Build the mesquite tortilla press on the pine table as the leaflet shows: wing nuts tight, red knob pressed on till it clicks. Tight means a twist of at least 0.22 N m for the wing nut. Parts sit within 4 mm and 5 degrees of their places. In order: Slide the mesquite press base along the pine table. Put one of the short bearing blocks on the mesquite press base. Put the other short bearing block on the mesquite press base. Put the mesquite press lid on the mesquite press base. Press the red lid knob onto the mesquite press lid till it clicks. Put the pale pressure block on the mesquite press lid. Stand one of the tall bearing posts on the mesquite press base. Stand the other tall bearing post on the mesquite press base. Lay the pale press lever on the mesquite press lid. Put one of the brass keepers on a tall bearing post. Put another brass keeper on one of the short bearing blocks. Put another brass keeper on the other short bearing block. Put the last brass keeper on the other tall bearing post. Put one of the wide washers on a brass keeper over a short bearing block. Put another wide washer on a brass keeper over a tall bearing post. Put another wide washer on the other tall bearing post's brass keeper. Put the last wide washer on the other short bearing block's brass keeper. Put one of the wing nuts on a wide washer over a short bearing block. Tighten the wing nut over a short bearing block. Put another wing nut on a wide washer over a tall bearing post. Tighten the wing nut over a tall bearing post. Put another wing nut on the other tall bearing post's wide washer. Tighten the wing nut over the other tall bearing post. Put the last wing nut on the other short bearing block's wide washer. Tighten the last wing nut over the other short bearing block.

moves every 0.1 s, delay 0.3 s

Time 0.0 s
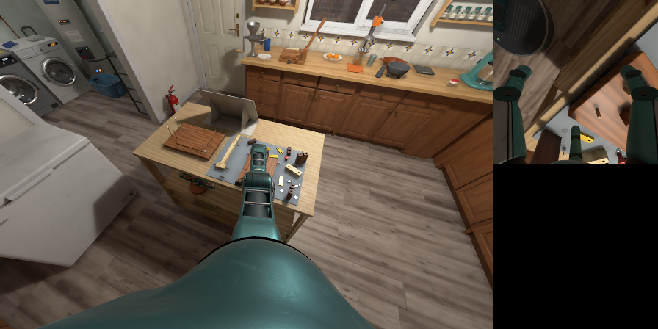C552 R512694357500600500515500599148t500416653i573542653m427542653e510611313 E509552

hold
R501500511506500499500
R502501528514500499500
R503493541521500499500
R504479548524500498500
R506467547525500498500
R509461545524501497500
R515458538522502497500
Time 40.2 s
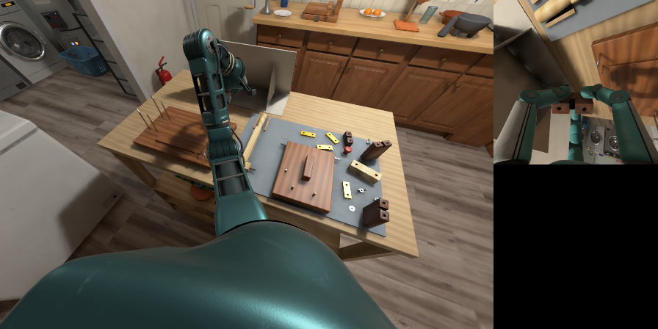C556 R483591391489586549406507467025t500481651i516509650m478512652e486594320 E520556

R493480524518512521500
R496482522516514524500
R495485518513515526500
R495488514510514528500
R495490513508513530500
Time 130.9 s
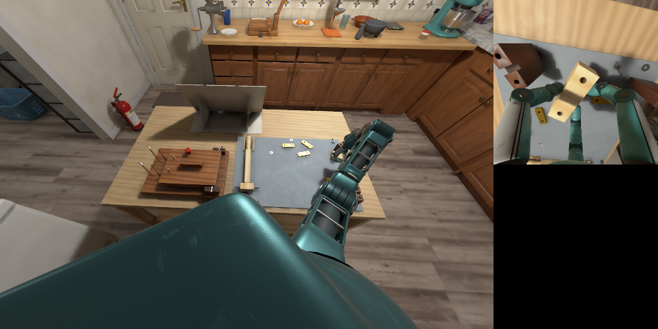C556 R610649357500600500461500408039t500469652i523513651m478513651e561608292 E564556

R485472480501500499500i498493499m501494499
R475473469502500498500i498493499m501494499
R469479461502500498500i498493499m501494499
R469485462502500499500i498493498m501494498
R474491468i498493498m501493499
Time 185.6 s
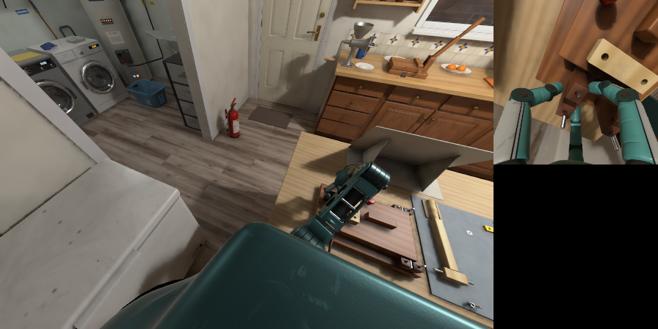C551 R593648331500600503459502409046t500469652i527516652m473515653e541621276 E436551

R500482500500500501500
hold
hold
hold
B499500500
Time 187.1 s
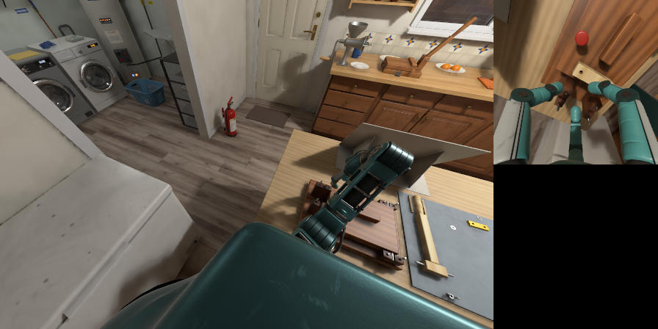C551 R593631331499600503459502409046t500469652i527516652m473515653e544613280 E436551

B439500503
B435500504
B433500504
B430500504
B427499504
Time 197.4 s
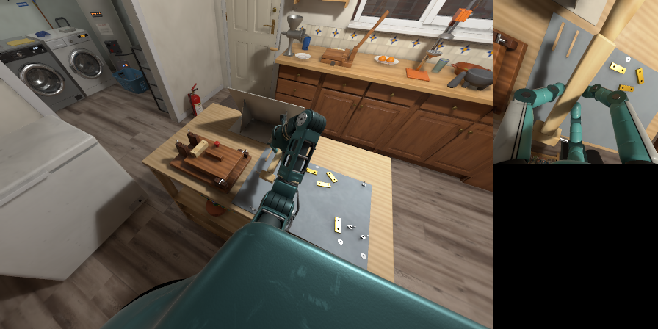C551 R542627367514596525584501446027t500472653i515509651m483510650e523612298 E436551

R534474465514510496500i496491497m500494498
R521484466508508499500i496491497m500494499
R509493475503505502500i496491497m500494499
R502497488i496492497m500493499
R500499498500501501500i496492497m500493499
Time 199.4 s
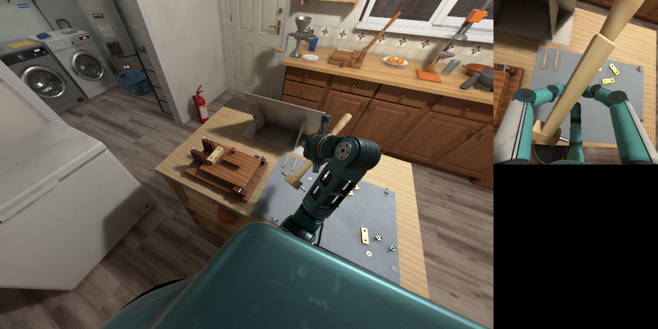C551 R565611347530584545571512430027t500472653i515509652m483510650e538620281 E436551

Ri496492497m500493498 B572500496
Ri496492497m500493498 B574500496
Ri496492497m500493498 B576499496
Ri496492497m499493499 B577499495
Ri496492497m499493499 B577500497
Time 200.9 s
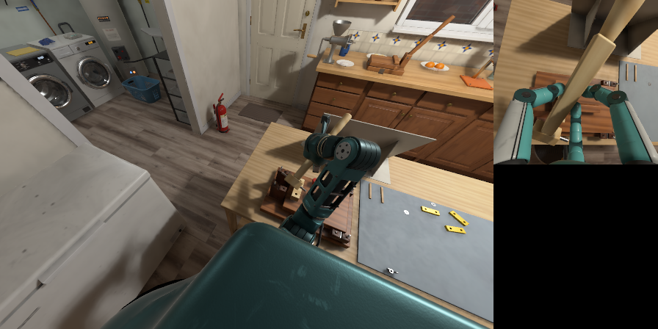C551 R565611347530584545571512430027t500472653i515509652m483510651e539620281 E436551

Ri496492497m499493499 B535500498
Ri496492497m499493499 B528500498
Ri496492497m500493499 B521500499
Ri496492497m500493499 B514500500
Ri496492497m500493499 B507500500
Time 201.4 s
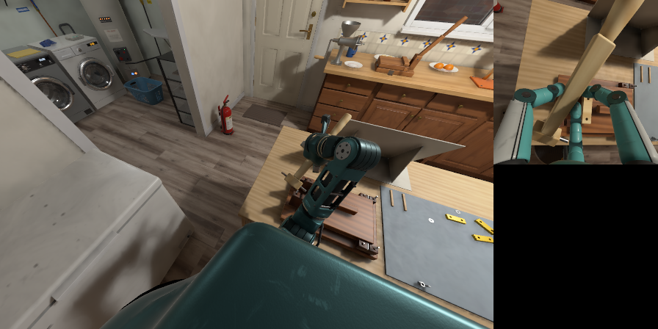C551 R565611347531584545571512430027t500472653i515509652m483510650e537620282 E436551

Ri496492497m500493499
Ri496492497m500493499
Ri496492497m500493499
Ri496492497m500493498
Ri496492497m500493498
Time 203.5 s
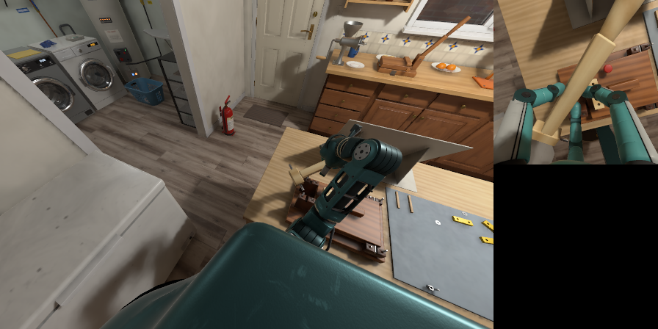C551 R576615340519594530529524407027t500472653i515509652m483510650e541618280 E436551

R525519474493527511500i496492497m500493499
R522522474493525509500i496492497m500493499
R517525478494519506500i496492497m500493499
R511523485495513504500i496492497m500493499
R505513492i496492497m500493499
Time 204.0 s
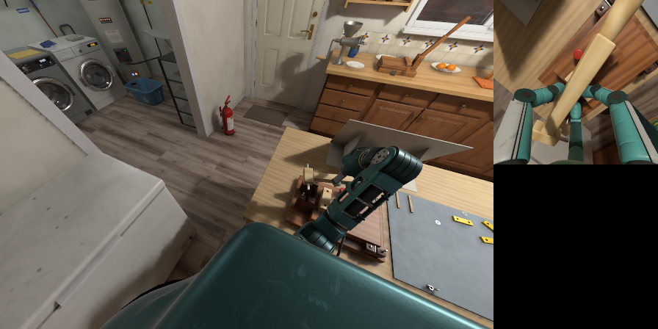C551 R589624328506599513478514403027t500472653i515509652m483510650e545617276 E436551

R501504498499502500500i496492497m500493499
Ri496492497m500493498
Ri496492497m500493498
Ri496492497m500493498
Ri496492497m499493499
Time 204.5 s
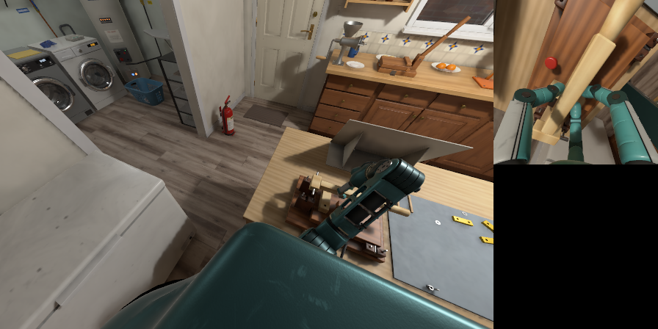C551 R594633321501600505458505410027t500472653i515509652m483510651e545619273 E436551

R496502498500500501500i496492497m499493499
R491507496499500502500i496492497m499493499
R491513496i496492497m500493499
R494518498500500501500i496492497m500493499
R498517500i496492497m500493499
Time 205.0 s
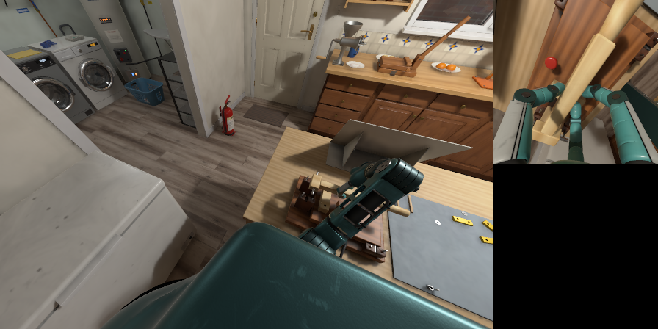C551 R594633321501600505457504410027t500472653i515509652m483510650e545619273 E436551

R500512500i496492497m500493499
R501508500i496492497m500493499
R500507500i496492497m500493498
R499507499i496492497m500493498
R499507500i496492497m500493498
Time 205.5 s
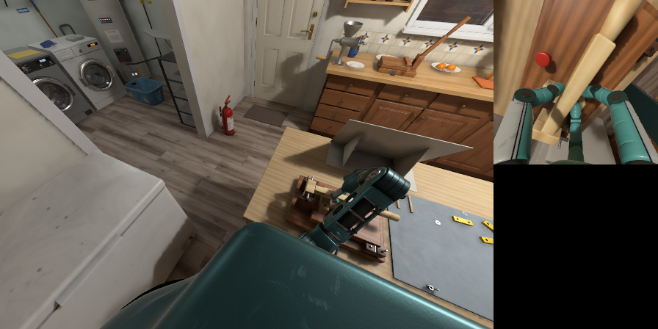C551 R591641320499600504457503410027t500472653i515509652m483510651e542623271 E436551

R500505500i496492497m499493499
Ri496492497m499493499
Ri496492497m499493499
Ri496492497m500493499
Rt500512495i496494497m501496499
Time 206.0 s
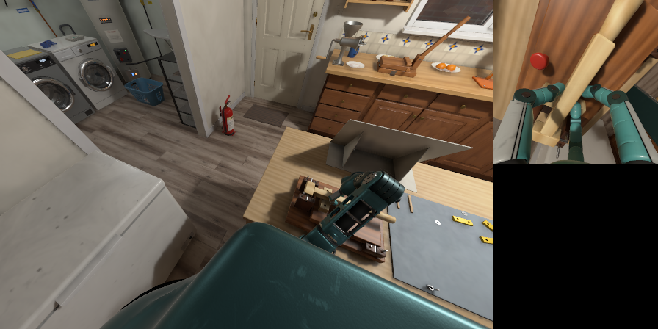C551 R591645320499600504457503410027t500472653i515509652m483510650e540625270 E436551

Rt500505498i498497499m500497500
Rt500499500i501500500m499500500
Rt500499500
Rt500499500i502501500m498501500
Rt500499500i502501500m498501500
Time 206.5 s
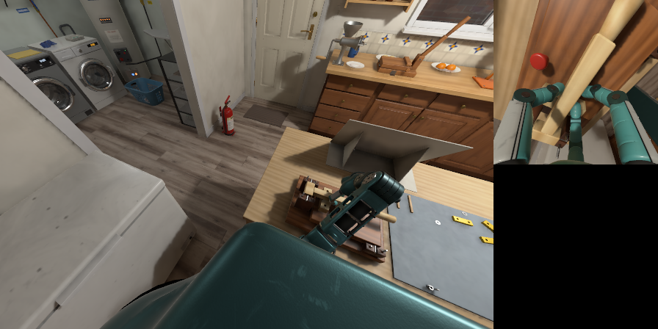C551 R591645320499600504457503410028t500471653i515509652m483510651e540625270 E436551

Rt500497500i504502500m496502500
Rt500493499i512507500m491505501
Rt500495499m491505501
Rt500499499m493504501
Rt500503500i504502501m496502501
hold
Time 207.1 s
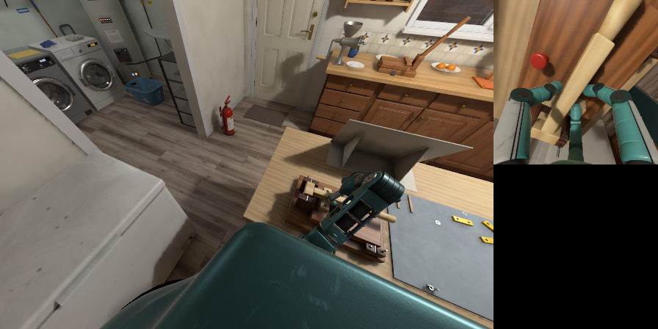C551 R591645320499600504457503410039t500466653i521512652m478513651e540625270 E436551

hold
hold
hold
R500497500
R500492500
R500484500
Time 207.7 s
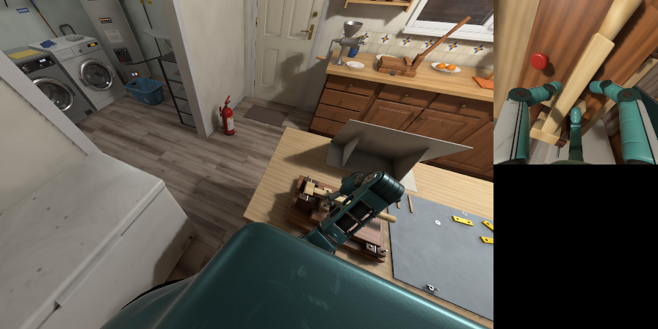C551 R591645320499600504457503410051t500466652i530517653m471517652e540625270 E436551

R500476500
R500471499
R500469500
R500478500
R500490500
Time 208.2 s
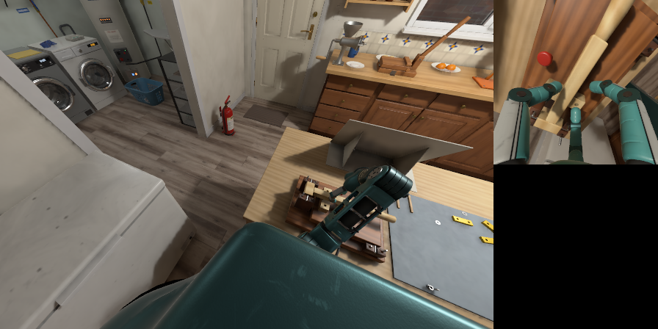C551 R592637320499600504457503410051t500466652i530517653m471517652e542622272 E436551

hold
R500500500
hold
Rt500496501i503502501m496502501
Rt500482504i515509503m484509504
Rt500468504i531518503m469518504
Rt500458499i537521499m463521499
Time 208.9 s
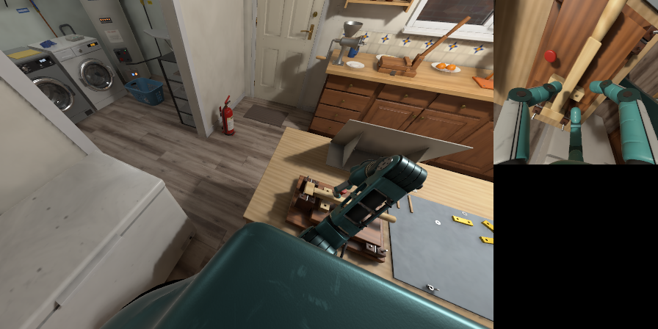C551 R592630320499600504457503410051t500466652i530517653m471517652e546618274 E436551

Ri529517496m471517496
Rt500480496
hold
hold
Rt500500499
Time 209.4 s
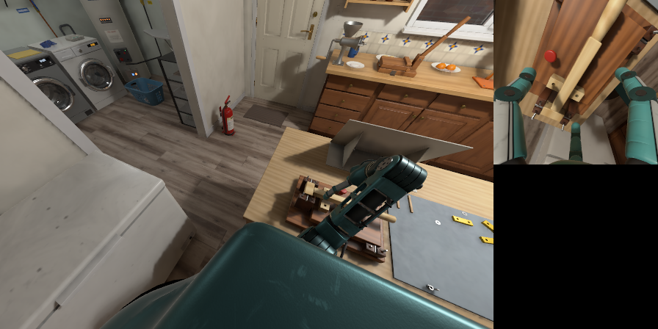C551 R592630320499600504457503410144t500420654i569540654m430540654e546618274 E436551

Rt500502500 B497500500
B490500501
B480500502
B470500503
B460500503
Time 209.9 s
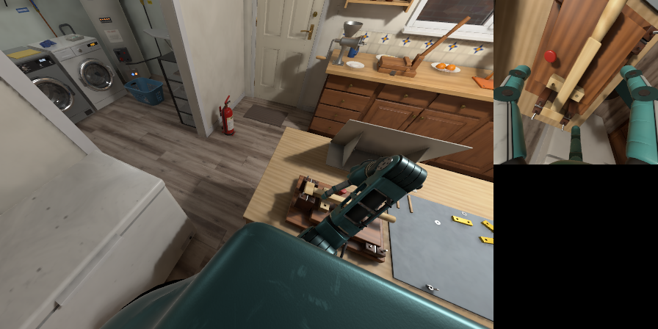C551 R592630320499600504457503410148t500416652i573542652m427542653e546618274 E436551

B452500504
R501500499 B445500505
B439500506
B434500506
B430500506
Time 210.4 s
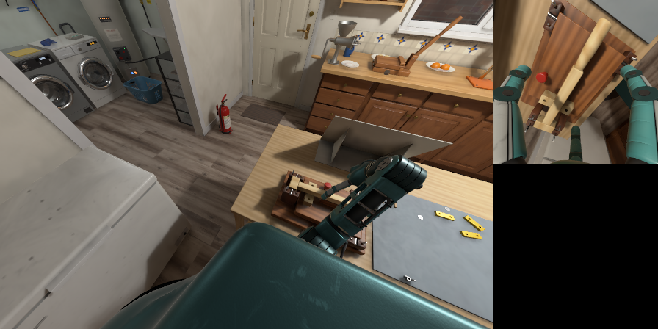C551 R592630320499600504457503410148t500416653i573542652m427542653e543618275 E436551

B428499506
B427499507
B428499505
B430500504
B434500504
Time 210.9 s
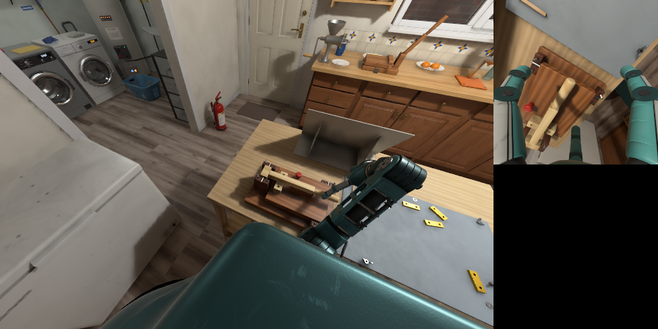C551 R591630320499600504457503410148t500416653i573542652m427542653e542618275 E436551

B438500505
B443500506
B450500505
B459500504
B468500503
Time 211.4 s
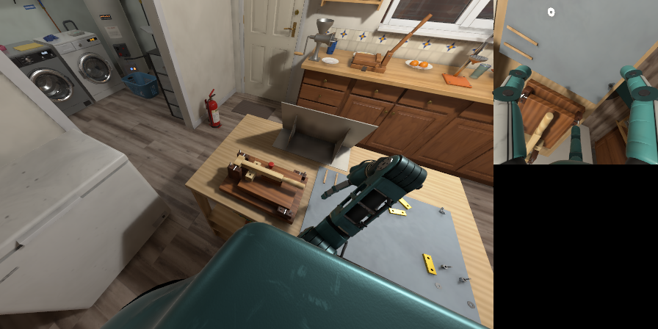C551 R591630320499600504457503410148t500416653i573542652m427542653e542618275 E436551

B477500502
B487500501
B496500497
B500500488
B501500474
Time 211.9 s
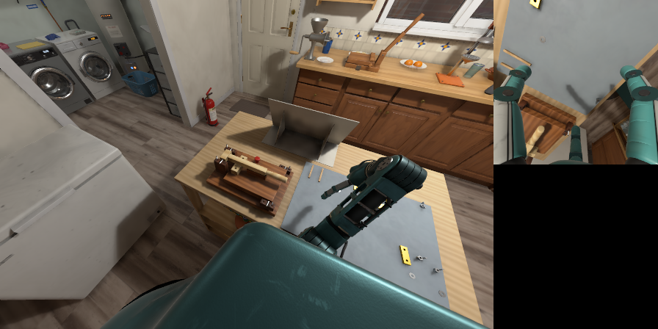C551 R591630320499600504457503410148t500416653i573542652m427542653e544618274 E436551

R500500499 B500500459
B500500446
R503500498 B500500436
B500500429
B500500424
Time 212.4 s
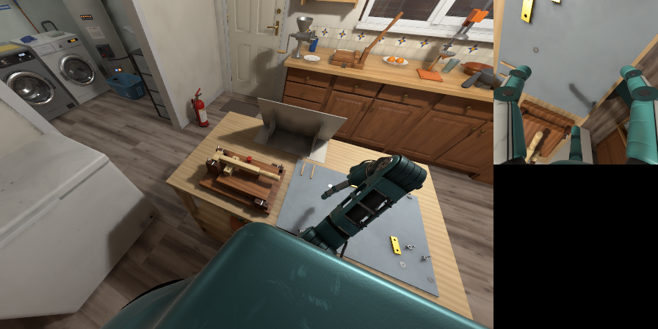C551 R592630320499600504457503410148t500416653i573542652m427542653e545618274 E436551

B500500422
R500500500500501500500 B500500423
B500500427
B500500435
B500500444
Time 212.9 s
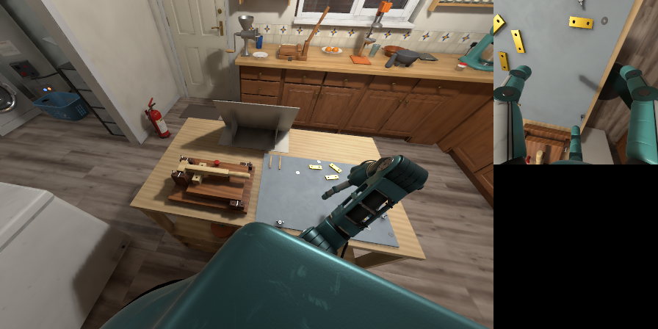C551 R592630320499600504457503410148t500416653i573542652m427542653e545618275 E436551

B500500456
R499500500 B500500469
B500500484
R498500501500499500500
hold
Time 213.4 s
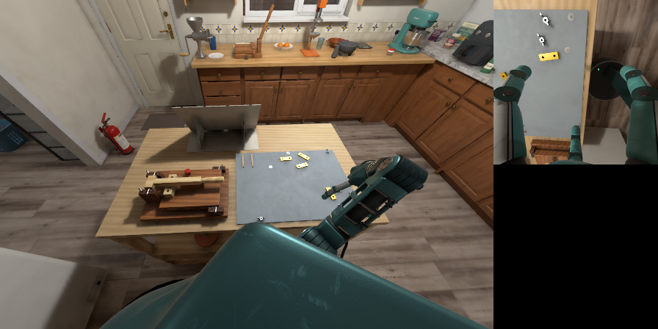C551 R592630320499600504457503410148t500416653i573542652m427542653e545618274 E436551

hold
hold
hold
R501500502i499500500m501500500
R504503514499498500500t500506500i495497500m505497500
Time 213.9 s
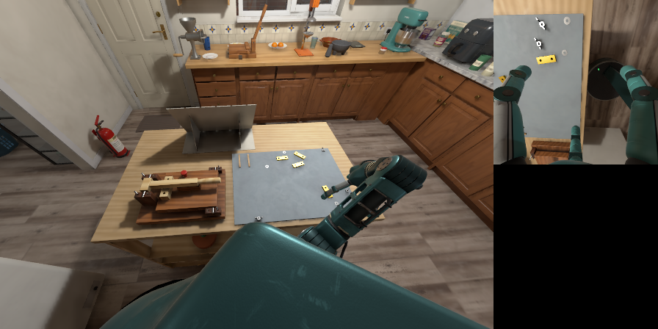C551 R591630320499600504457503410148t500416653i573542652m427542653e546618274 E436551

R509508528499495499500t500512500i490494500m510494500
R512516541498493499500t500511500i490494500m509495500
R513524548498493499500t500509500i490494500m509495500
R511534547499493499500t500506500i490494500m509495500
R508542539500494499500t500505500i490494500m509495500
R504544524500496499500t500505500i490494500m509495500
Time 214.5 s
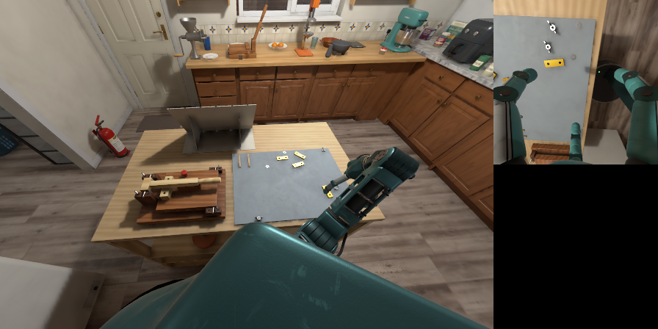C551 R594633330499600502463502407130t500427653i563537653m436537653e546614279 E436551

R502539512t500506500i490494500m509495500
R500524505t500508500i490494500m509495500
R500509501501500499500t500508500i490494500m509495500
Rt500509499i490494495m510494499
Rt500508499i490494490m510494495
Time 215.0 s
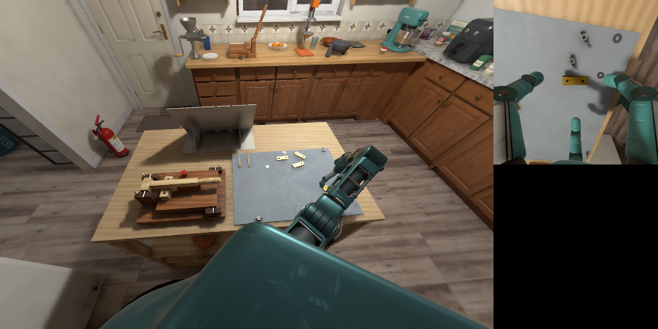C551 R598653346499600499471499404103t500436653i549528653m449529653e546607286 E436551

R500500500t500508500i490494486m510494490
Rt500510499i491495489m510494486
Rt500512493i496498493m509495488
Rt500512489i497498497m504498493
Rt500512486m503498498
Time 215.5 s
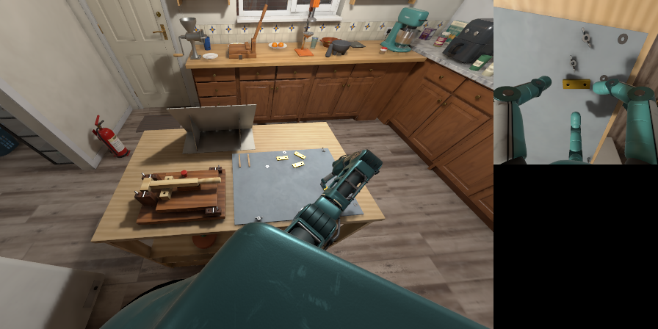C551 R598655347500600500471500404069t500449652i532518643m465520648e545608285 E436551

Rt500510493i496498498m503498498
R501510500t500510499i487492493m513493493
R502525499t500497502i500500501m500500501
R501535499t500498497i504502502m497502502
R501535500t500498496
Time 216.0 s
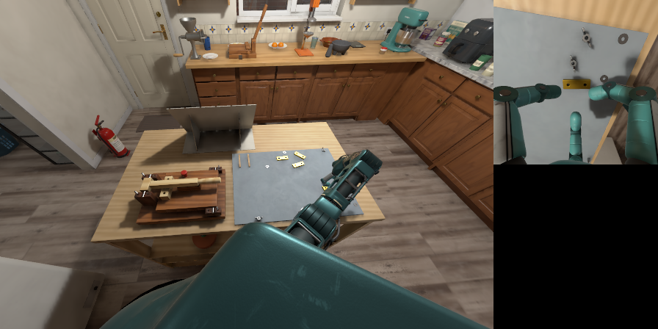C551 R598655347500600500471500404044t500468638i526515636m474515636e545608285 E436551

R500528500500500499500
R500518500
R499509500
R500504500
hold
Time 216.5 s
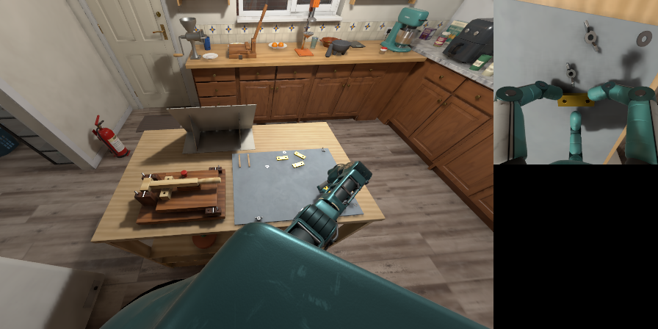C551 R598670346500600500471500404043t500469636i525515636m475515636e545608285 E436551

Rt500499501i499499500m501499500
Rt500502500i495497498m505497498
Rt500505498i491495496m509495496
Rt500506498
Ri495497499m505497499
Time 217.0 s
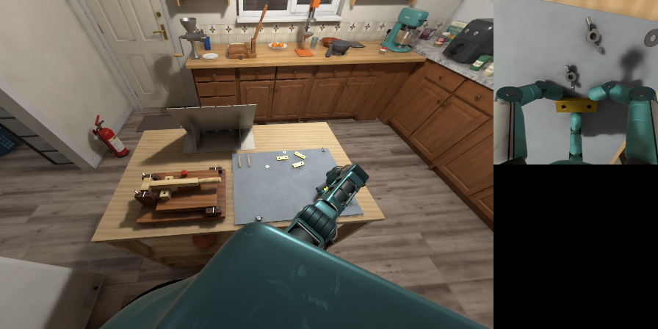C551 R599673347500600500471500404043t500469636i525515636m475515636e545609285 E436551

Rt500501500i499499500m502499500
hold
Ri499499500
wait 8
R500498500
R500494500
R500485500
R500476500
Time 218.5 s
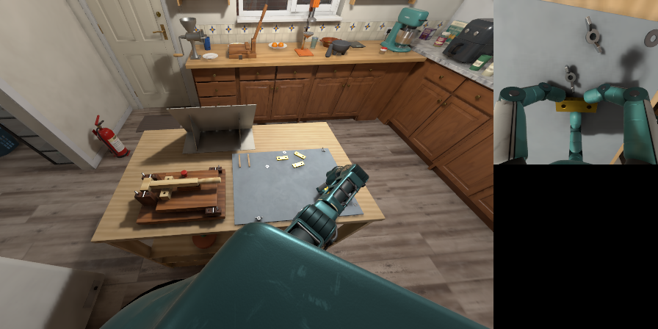C551 R599673347500600500471500404031t500474635i519511634m479512635e545609285 E436551

R500470500
R500468499
R500475500
R500487500
hold
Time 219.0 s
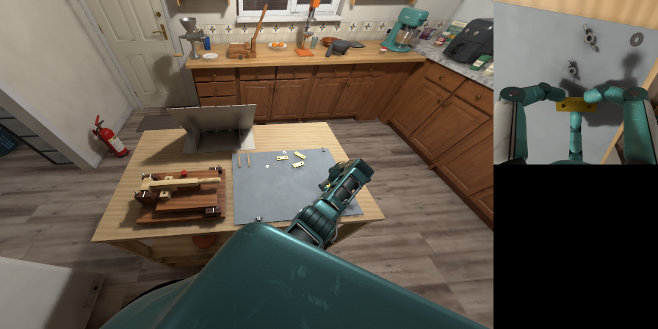C551 R598664347500600500471500404032t500474635i519511635m479512635e545609285 E436551

hold
hold
B500500504
B500500514
B500500530
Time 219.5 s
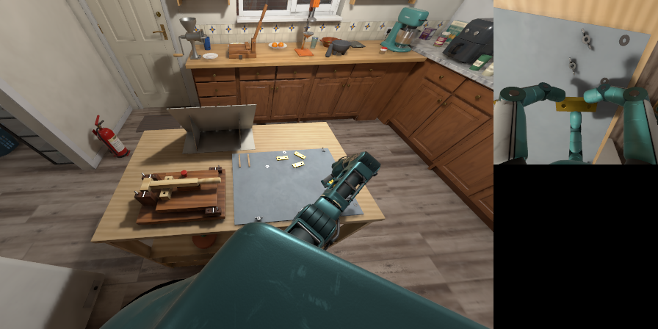C551 R598658347500600500471500404032t500474635i519511635m479512635e545608285 E436551

R498500501 B500500545
B500500557
Rt500503500i497498499m505497499 B500500566
R499499500 B500500573
B500500577
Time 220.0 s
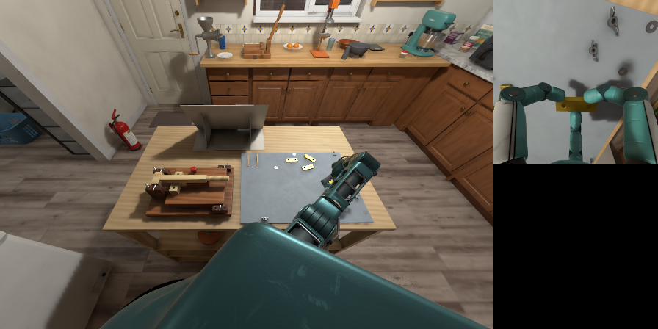C551 R598658347500600500471500404032t500474635i519511635m479512635e546608285 E436551

B500500577
B500500574
B500500567
B500500558
B500500546
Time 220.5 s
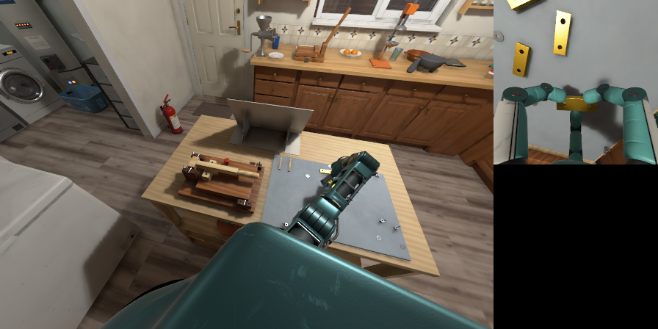C551 R598658347500600500471500404029t500476636i519511635m480512636e546608284 E436551

R501500499 B500500532
B500500516
R502499498
hold
hold
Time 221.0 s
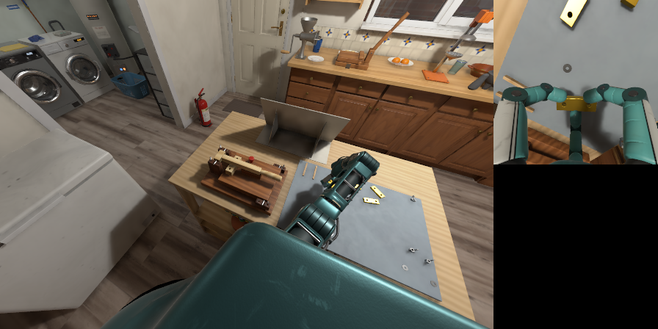C551 R598658347501600500471500404029t500476636i519511635m480512636e545608285 E436551

hold
hold
R489485506500498500500
R477472512500496500500
R461468519500493500500
